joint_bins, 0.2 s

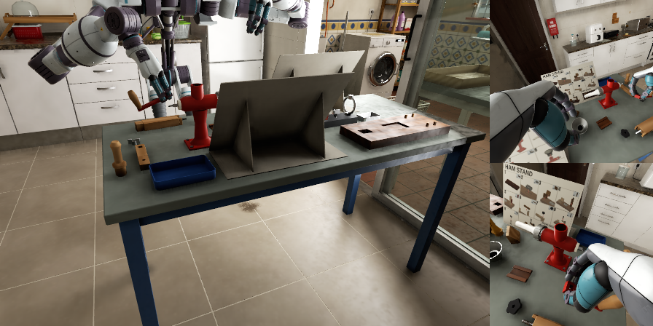R joints 73 44 -38 111 61 -88 51, 699 -161 940, -28 29 -91, 96 7 -27, 20, tips 21 37 153, 34 77 154, 9 78 155. L joints 85 73 -36 136 76 -77 65, 574 230 1132, 0 -34 -94, -100 0 0, 30, tips 21 -33 153, 34 -83 155, 9 -83 155. Torso joints 429. Base. Camera 1776 -312 1230, -81 35 -47, 39 92 1

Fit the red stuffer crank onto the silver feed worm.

129 123 138 106 151 122 141 10 128 128 128 128 128 128 128 128 128 128 128 128 128 128 128 128 65 128 128 128 128 128 128 128 128 128 128 128 128 128
